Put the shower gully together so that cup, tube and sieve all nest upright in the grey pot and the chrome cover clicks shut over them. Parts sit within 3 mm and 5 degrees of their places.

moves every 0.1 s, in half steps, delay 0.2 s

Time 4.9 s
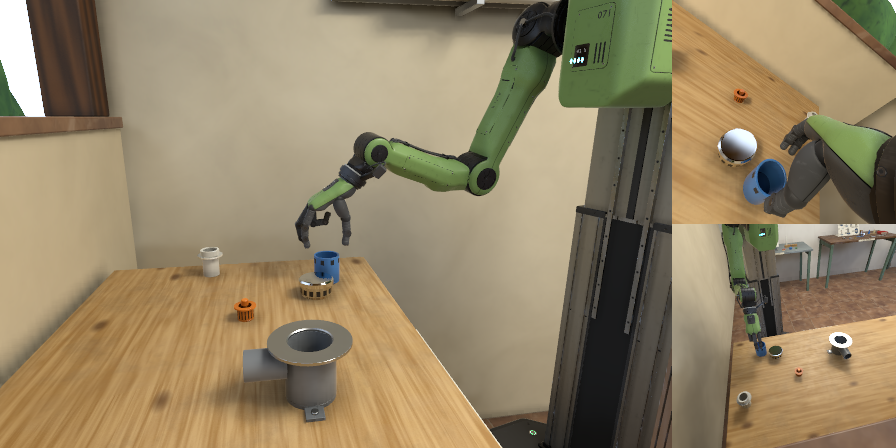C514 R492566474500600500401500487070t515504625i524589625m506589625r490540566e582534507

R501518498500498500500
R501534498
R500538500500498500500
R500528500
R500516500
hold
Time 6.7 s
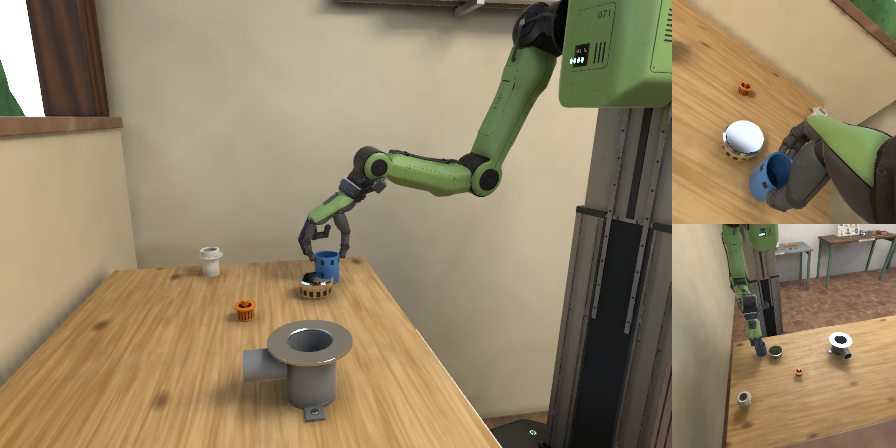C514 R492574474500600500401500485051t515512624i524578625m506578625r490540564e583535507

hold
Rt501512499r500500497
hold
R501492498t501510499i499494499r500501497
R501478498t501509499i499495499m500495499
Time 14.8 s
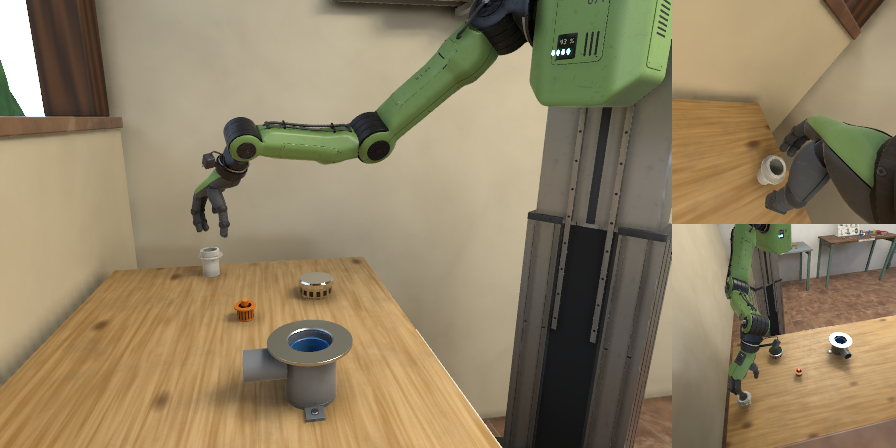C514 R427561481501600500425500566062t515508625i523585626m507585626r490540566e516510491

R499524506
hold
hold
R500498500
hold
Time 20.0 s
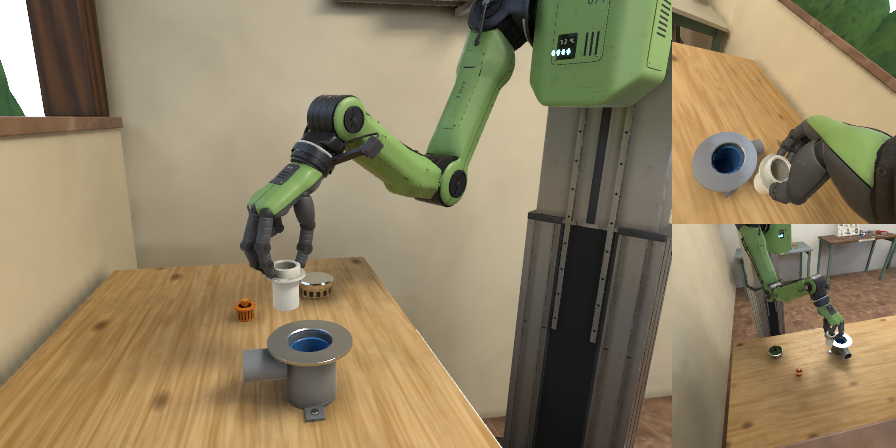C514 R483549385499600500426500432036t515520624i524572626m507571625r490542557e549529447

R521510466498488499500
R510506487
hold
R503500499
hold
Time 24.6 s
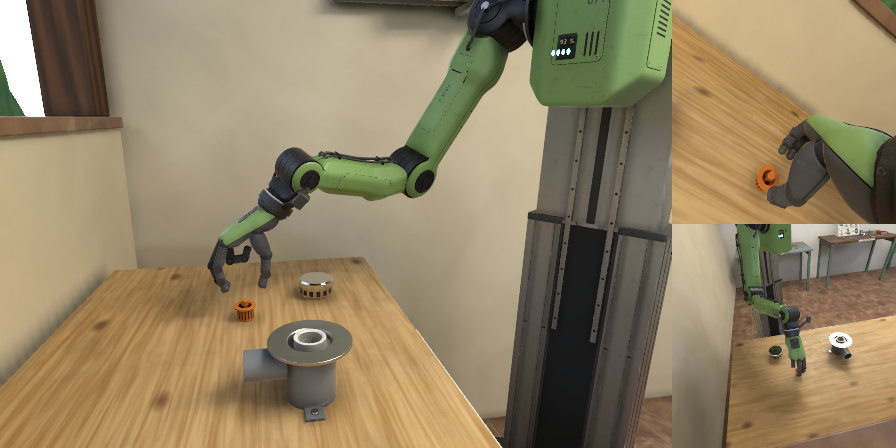C514 R456573428500600500401500485045t515517625i524577626m507577626r490540565e538530479

R501528498500496500500t500504500i500493500m500494500r500500501
R500516500t500503500i500495500m500496500r500500501
Rt500502500i500495500m500495500
R500500500t500503500m500496500
Rm500497500
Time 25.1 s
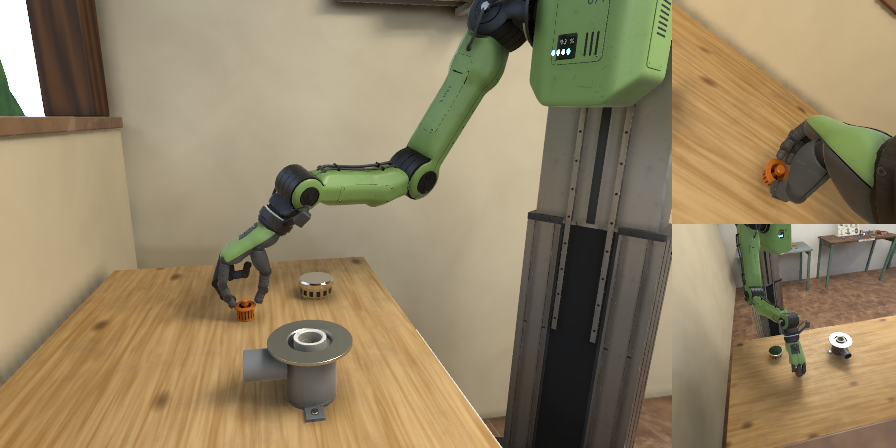C514 R456580428500600500402500482031t515523624i524568625m506570625r490540566e539530478

Rt500501500m499500500
Rt500504499i500496499m500498499r500500499
Rt500504500i500495500m500495500r500501500
Rm500496500r500501500
Rt500502501i500496501m500496501r500500501
Rt499503500i500495500m500495500
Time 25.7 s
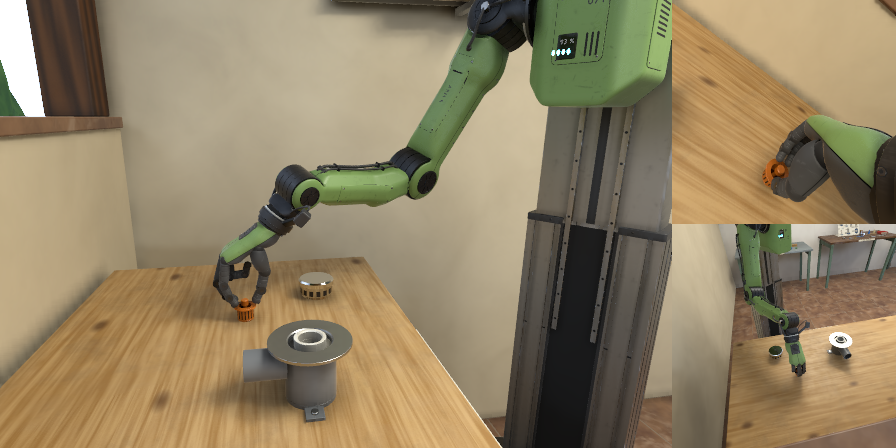C514 R456580428500600500402500482020t516529624i524563625m506564625r490541566e539530478

Rt499504500i500494500m500495500
Rt500505500i500493500m500495500
Rt500504500i500494500m500495500
Rt500499500i500494499m500495500
Ri500498499m500495500
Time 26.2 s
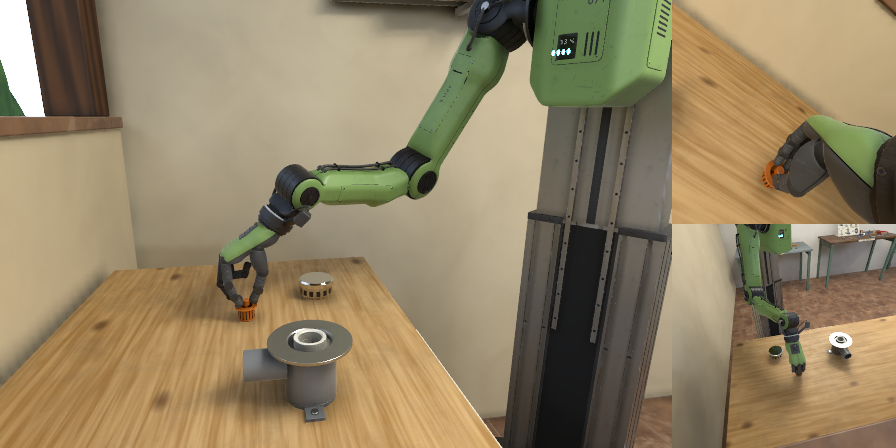C514 R456579428500600500402500482009t515533625i524556626m506557626r490540567e539530478

Rt501508498i499495498m500499499r500500499
Rt502516496i498494498m500497497r500500497
Rt502517495i498493498m500497497
Ri498492497m500495497r500500497
Rt502511497i498492497m499496498r500500497
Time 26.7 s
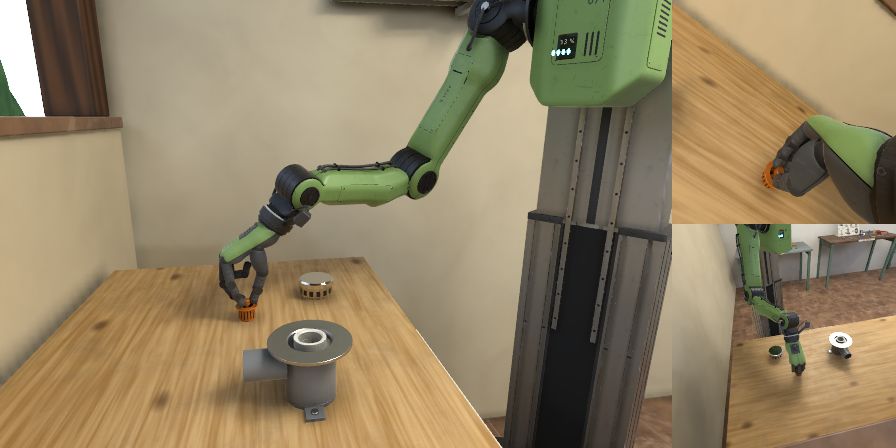C514 R456579428500600500402500482004t514534624i524554626m506553625r490540565e539530478

Rt502510497r500500497
Rt502511497r500500497
Rr500500497
Rt503511497
R500492500r500501497
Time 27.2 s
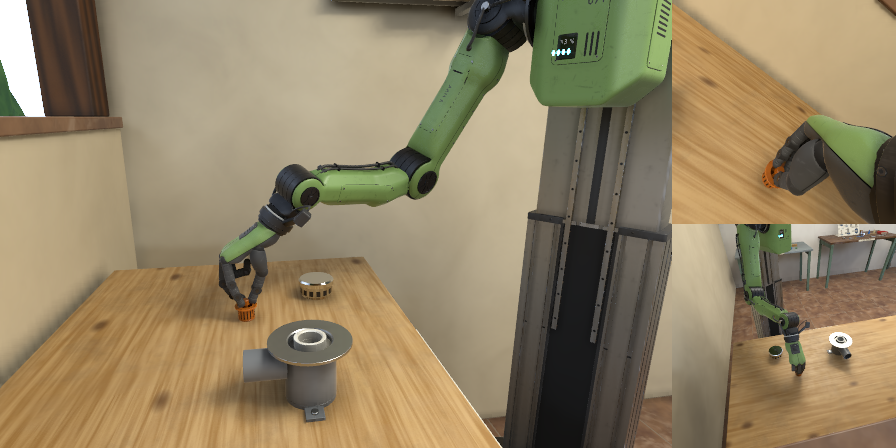C514 R456579428500600500402500482004t514534624i524554626m505553624r490540560e539530478

R501474498500502500500
R507450488500500500500
R517426470500496500500m500498499r500501499
R532418444500486500500
R548428419500472500500t503512496i497491497m500497499r500502499
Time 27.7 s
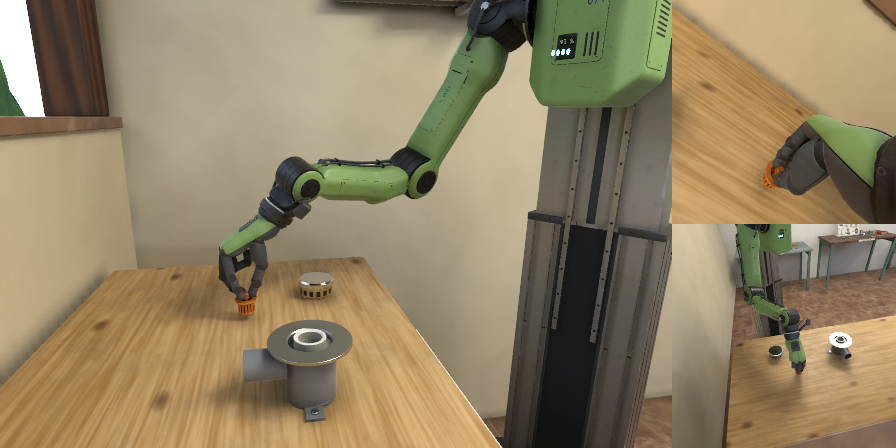C514 R457572426500600500402500482003t514535624i524554626m505553624r490541557e539530477

R561448401500462500500t503514495i497490496m500496498
R567464391500456500500t503515495i497489496
R570476385501454498500m500495498
R570482385500454500500
R569486387500456500500i497489495
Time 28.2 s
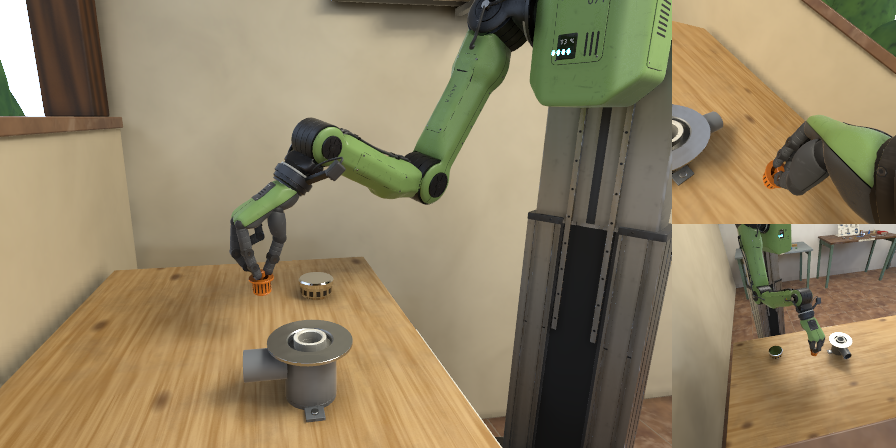C514 R471557403499600500411500454003t514535624i524554626m506553624r490544555e544531461

R567486393500458500500
R558490406500464500500
R543502432500474500500
R527508460500486500500
R512506484498494499500
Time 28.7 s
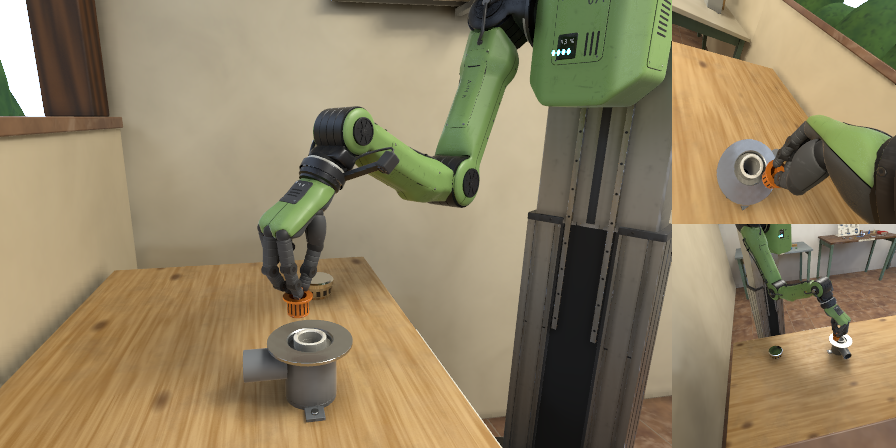C514 R487554377499600500434500425003t514535624i524553626m506553625r490544555e552529443

R503500495
hold
hold
R500510500497502501500t505515495i497489496m500496498
R498520499
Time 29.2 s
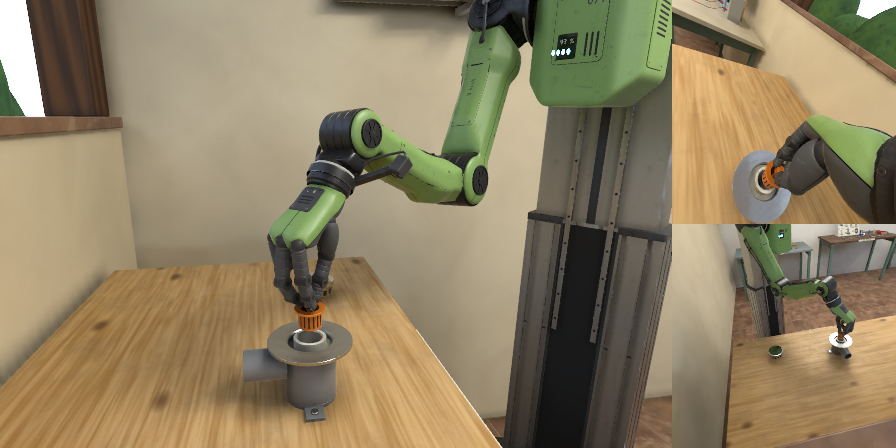C514 R489555374500600500437500422003t514535624i524553626m506553625r490544555e553528442

R498522499
R498518499
R500522500500502500500
R502526501
R502526501
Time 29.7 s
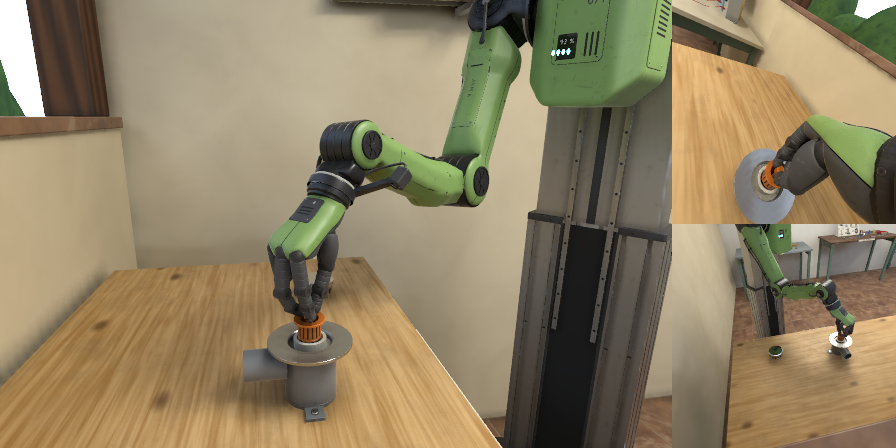C514 R489560373499600499436499423003t515535624i525554626m506552625r490544555e554529443

R499522502
R500512500i496488495
R500504500
hold
hold
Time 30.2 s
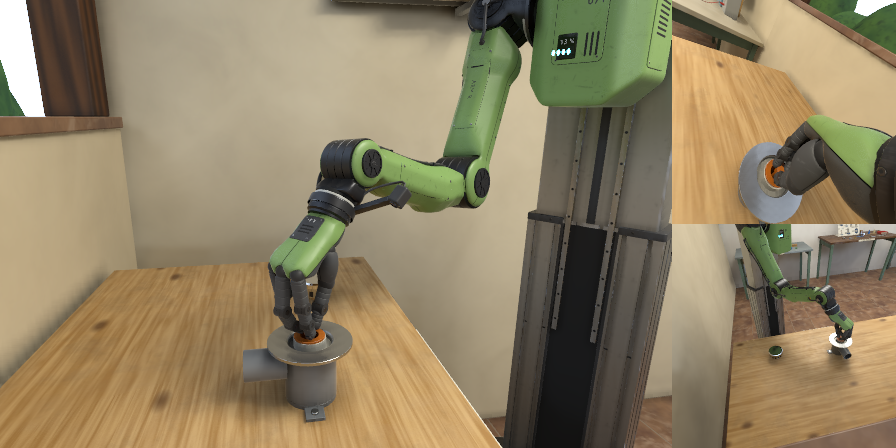C514 R489565374499600499436499423003t515535624i524554626m506552624r490544555e555530444

Rt502508498i499494498m500498499
R500500500t500501500i501500500m501500500
Rt500499500i500502500m500502500
R500494500t500498500i500503500m500503500
R499476506t500496500i500504500m500504500
R497458517503502499500t500492499i499511499m500510500r500499502
R496458555503512499500t501485500i499515500m500518501r500499505
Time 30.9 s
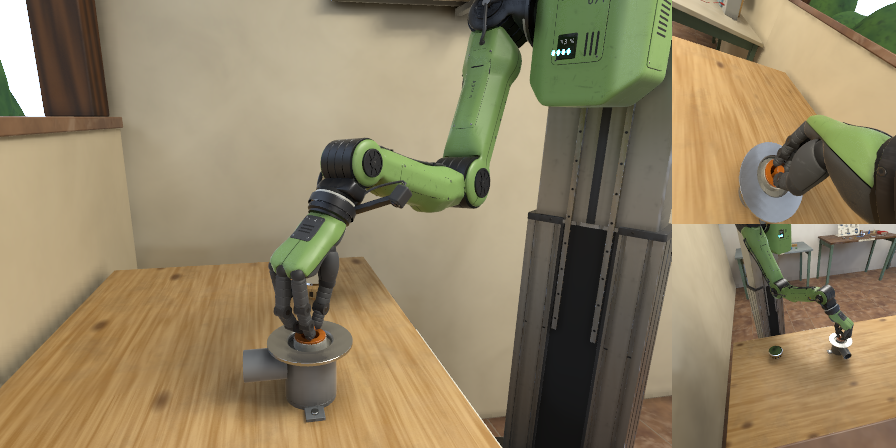C514 R489564374500600499436499423008t514533624i524557626m506555625r490544555e554530444

R497472595500524500500t501479500i499517499m500522500r500499505
R499496624500532500500t500475500i500525499m500524500r500499505
R497510631500536500500t500478500i500526499m500524500r500499505
R497518631501538498500i500518500m500517500r500499504
R497520631501540498500i500508500r500499503
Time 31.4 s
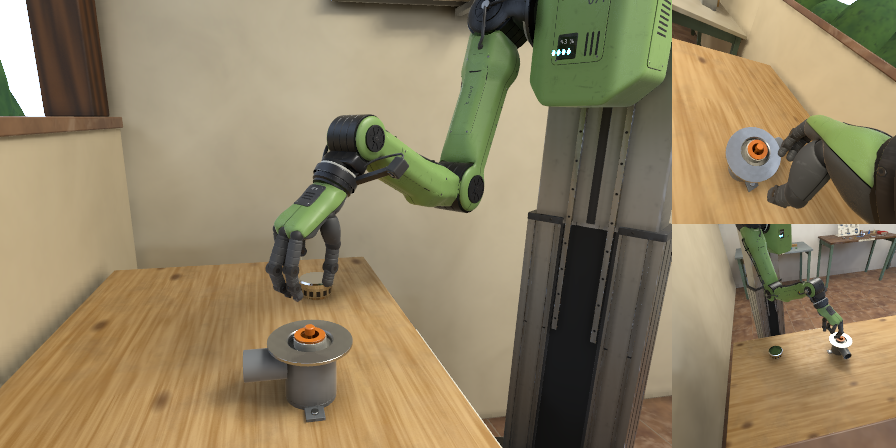C514 R489557394499600499423499436063t515506624i524584626m506584625r490542562e556536461

R495520631501542498500
R496520633500544500500
R496518633500544500500
R497520631503546499500
R495528622503542499500
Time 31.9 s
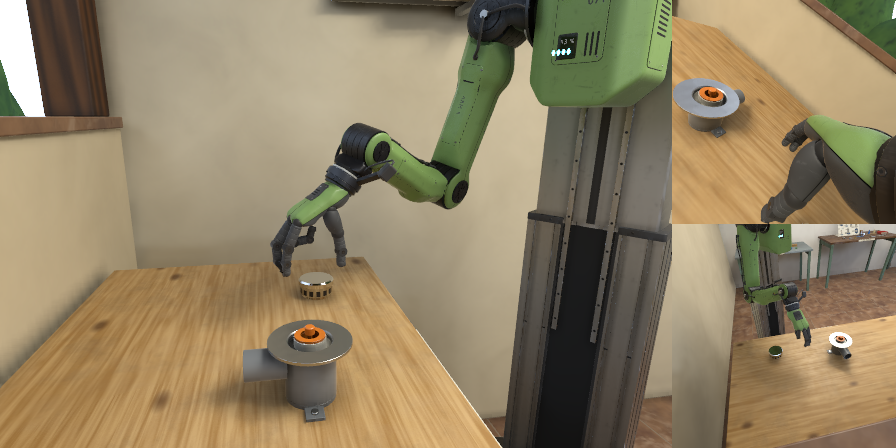C514 R488562429500600499405499469086t515496624i524597625m506597625r490541566e557535494

R496536604500536500500
R496542569
R498542536500504500500
R499526511
R499508502
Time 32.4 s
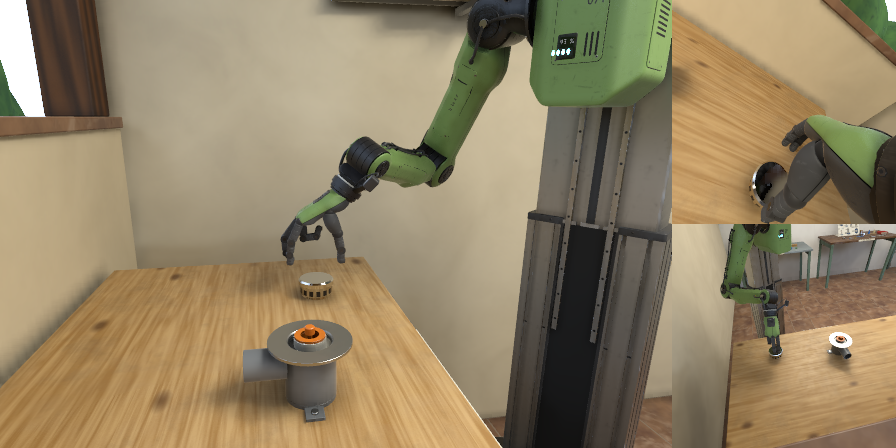C514 R487571454500600499400500497086t515496624i524597625m506597625r490541566e558528514

hold
hold
R500518500500494500500
R500534500500490500500
R500538500501490498500
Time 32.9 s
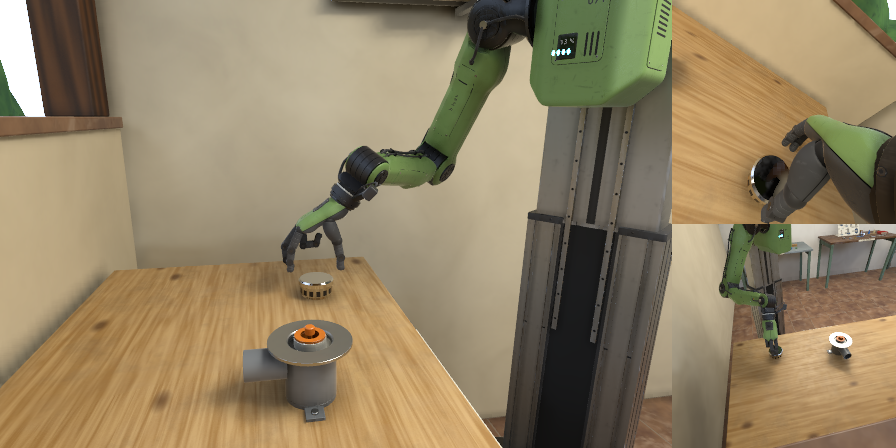C514 R487573455500600500400500496086t515496624i524597625m506597625r490541566e558528515

R500528500500494500500
R500516500500496500500
hold
hold
hold
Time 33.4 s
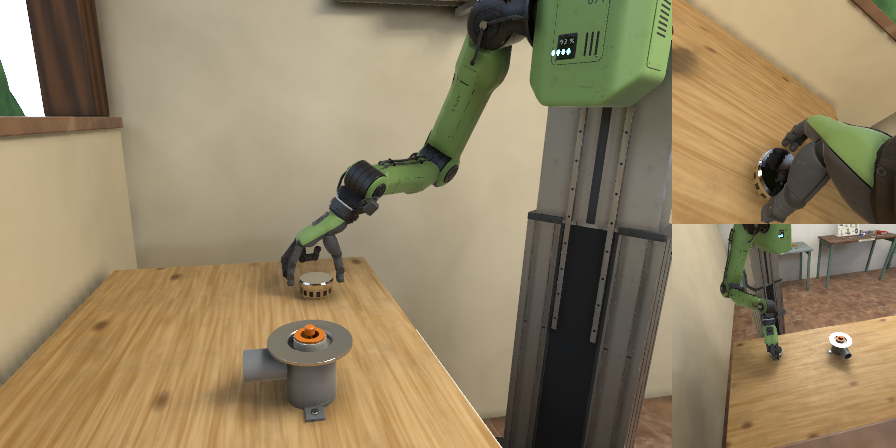C514 R487581455500600500401500490086t515496624i524597625m506597625r490541566e560529514

Rt500509500i500492500m500491500
Rt500512500i500488500m500488500
Rt500511500i500489500m500488500
Rt500501500i500501500m501500500
Rt501512500i500496500m500496499r500500499
Rt501524499i499490500m500490499r500500497
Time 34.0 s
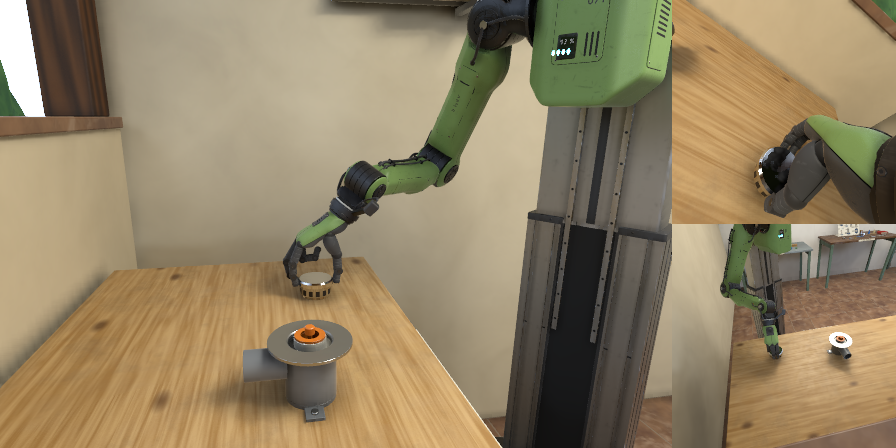C514 R487581455500600500401500490069t515504624i524589626m506588625r490541566e560529514

Rt501529497i499486500m499486498
Rr500500497
Rt501529496i499484499m500484498r500500497
hold
Rr500500497
hold
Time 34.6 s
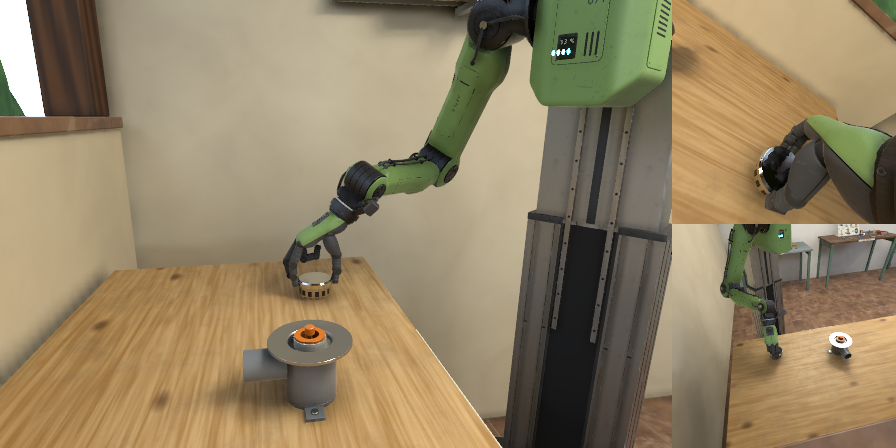C514 R487581455500600500401500490064t515507625i524587626m506587625r490541561e560529514

Rm500485497r500501497
R501492498500502500500
R499476497500506500500
R500452488500508500500r500501499
R500428475500508500500
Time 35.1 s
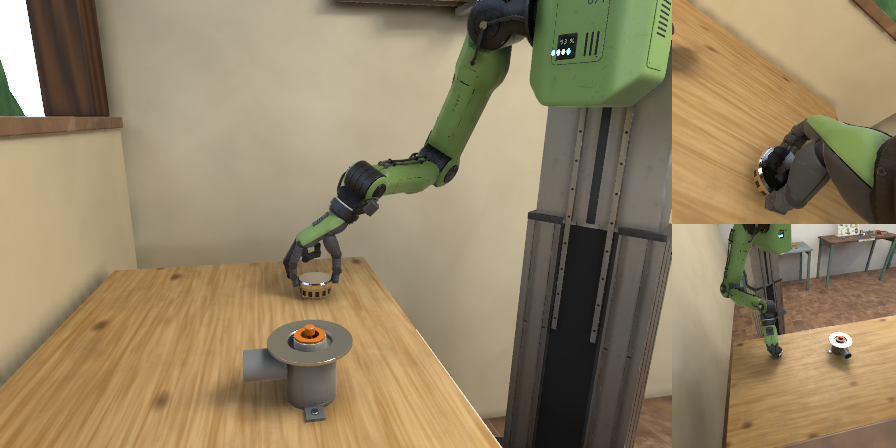C514 R487580455500600500400500491064t515507625i524587626m506586625r490542557e560529514

R502416453500500500500
R501420425500486500500
R503436401500472500500
R503456385500462500500
R505472378500456500500
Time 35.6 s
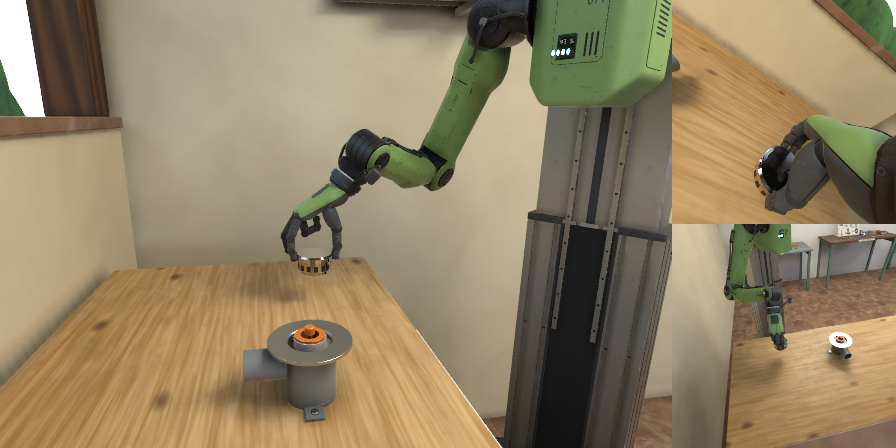C514 R487561443500600500401500488064t515507625i524587626m506586625r490542556e555533500

R504482376500454500500
R505486374500456500500
R505488374500458500500
R506488377500460500500
R506488377499462502500
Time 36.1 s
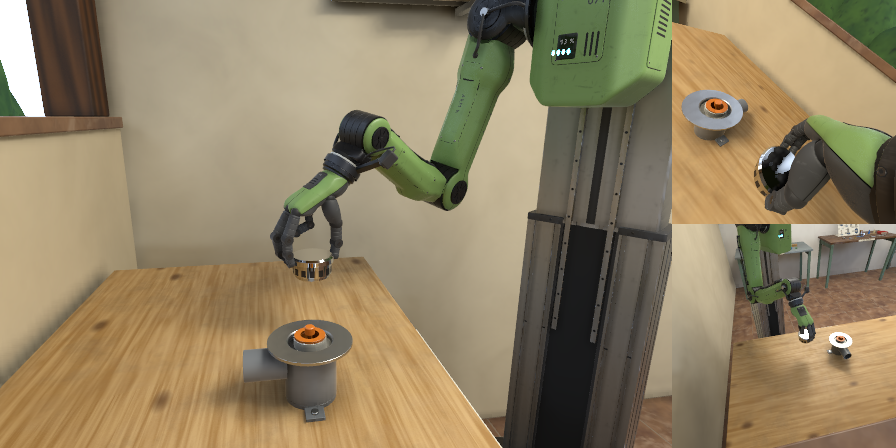C514 R488555408500600501415500448064t515507625i524587626m506586625r490542556e555536469

R505488378497464501500t502530495r500501499
R505490386498468499500
R505496406500476500500
R504504436499484502500
R504508465497492501500
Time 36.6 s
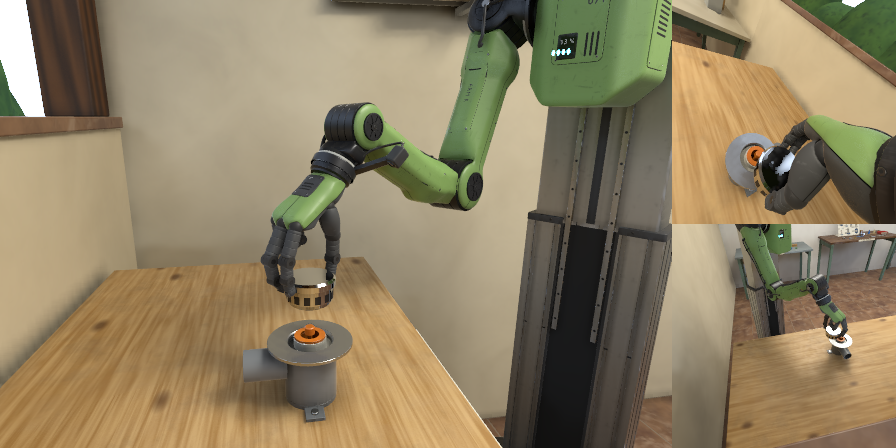C514 R489553380500600501433501426064t515507624i524587626m506586625r490543555e553529444

hold
R502500497500500500500
R500500500500500500500
hold
R499508502
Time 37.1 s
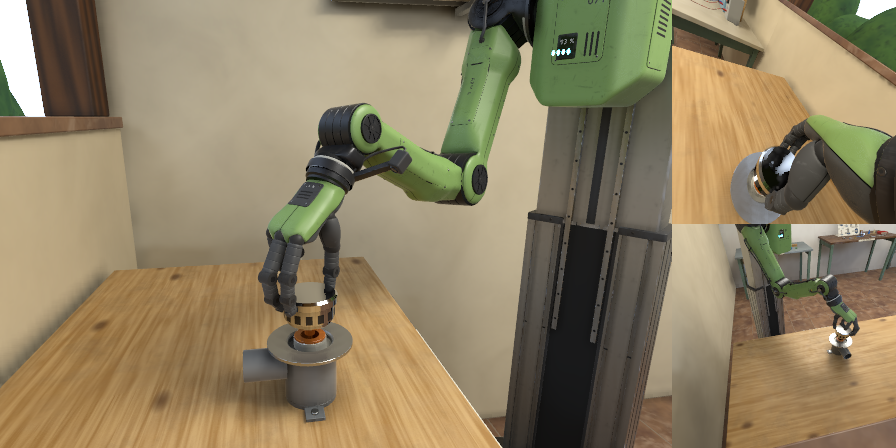C514 R489554373500600500437500422064t515507624i524587626m506586625r490543555e552528441

R500522504500502500500
R500532504
R499530502500502500500
R500524500
R500520500
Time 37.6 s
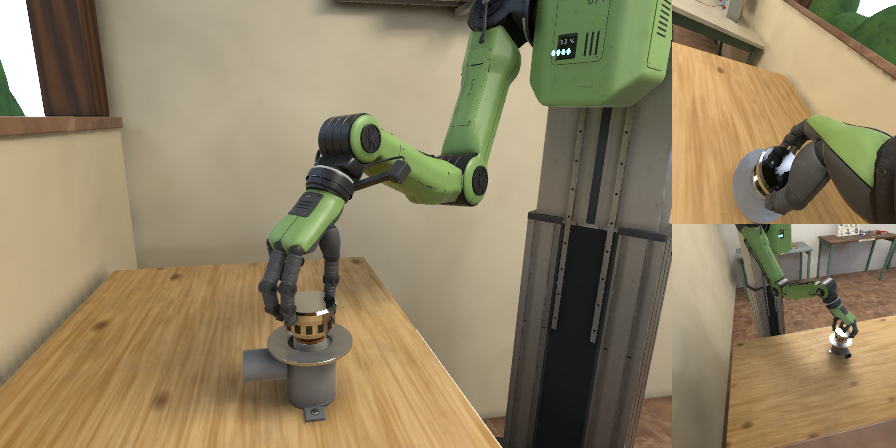C514 R489559374500600500436500423064t515507624i524587626m506586625r490543555e553529443

R500518500
R502516501
R502512501
R499512502
hold
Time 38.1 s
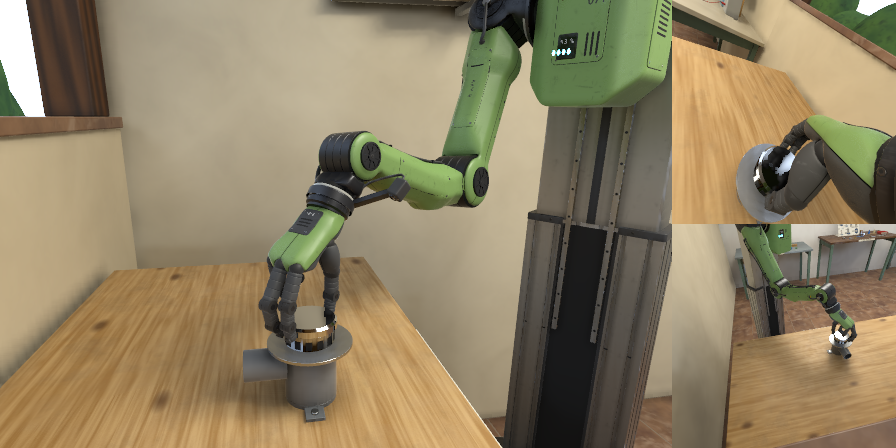C514 R489563374499600500436499423064t515507624i524586625m506586625r490543555e554529444

hold
R499506502
R499504502
R499500502
R499496502
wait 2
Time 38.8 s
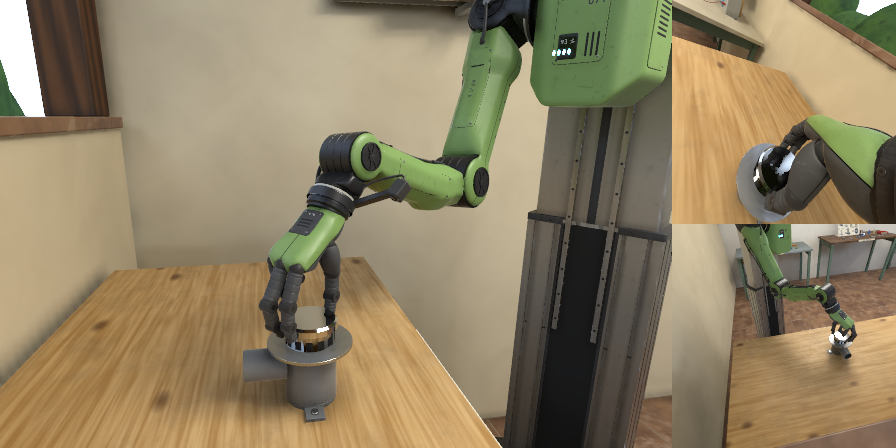C514 R489563374500600500436500423064t515507624i524586625m506586625r490543555e554529444

R500500500t502523498i498489500m500490499
Rt500508500i499496500m500496500
Rt500499500i500501500m500501500
R499496502t500498500i500502500m500502500
R499478502t500497500i500503500m500503500
R502454504t500496500i500504500m500504500
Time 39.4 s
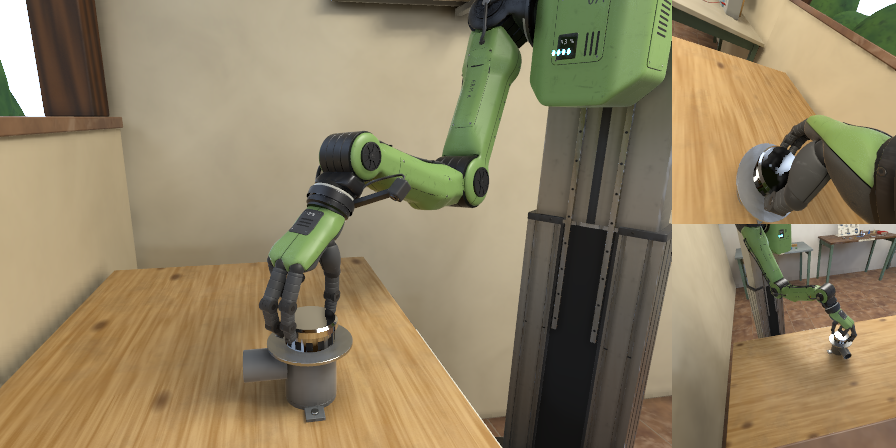C514 R489562374500600500436500423068t515505624i524588625m506587625r490543555e554529444

R513426514500498500500t500489500i500511500m500511500r500498504
R525408528t500491500i500509500r500497506
R542416547r500497507
R554440558r500499506
R548464553r500500504
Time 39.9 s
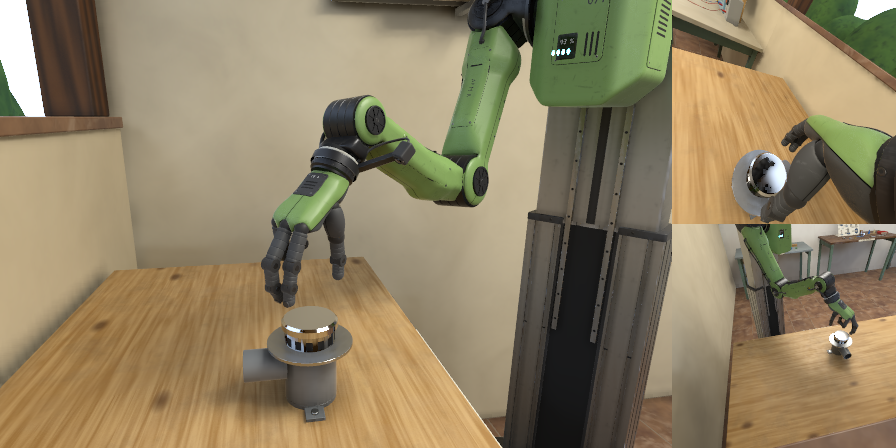C514 R492546378499600500437499423090t515494624i524599626m506598625r490541560e555530444

R536478539t500501500r500500503
R519492520
hold
R500500500
hold
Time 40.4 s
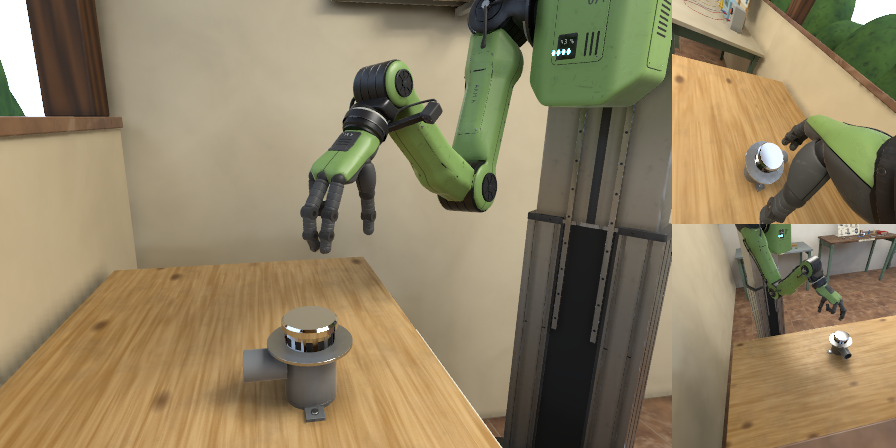C514 R501539388499600500437499422090t515494624i524599626m506599625r490540566e559533447

hold
hold
hold
hold
hold
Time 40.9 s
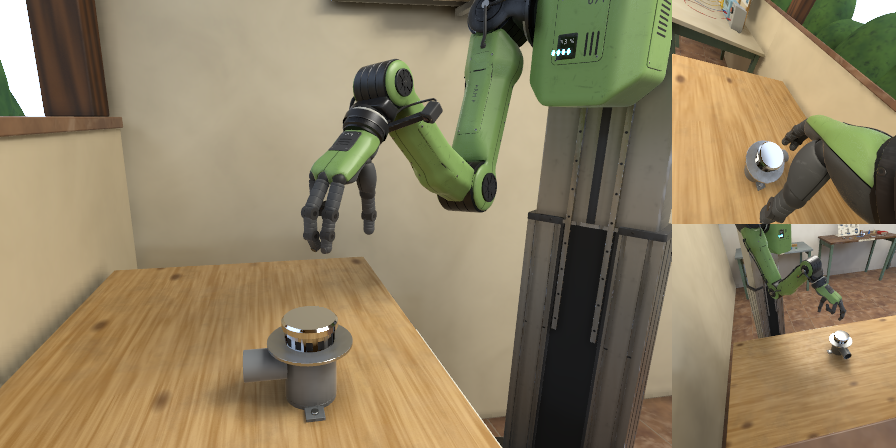C514 R501539388500600500437500422090t515495624i524599626m506599625r490540566e559532447

hold
hold
hold
hold
hold
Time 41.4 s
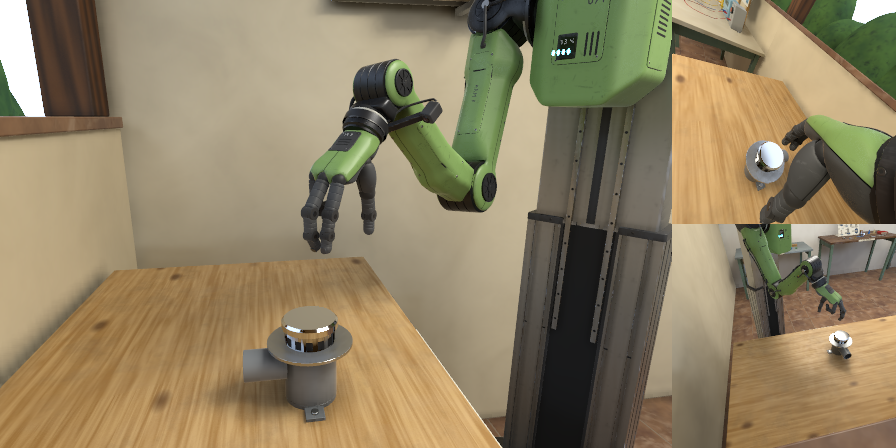C514 R501539388500600500437500422090t515495624i524599626m506599625r490540566e559532447

done
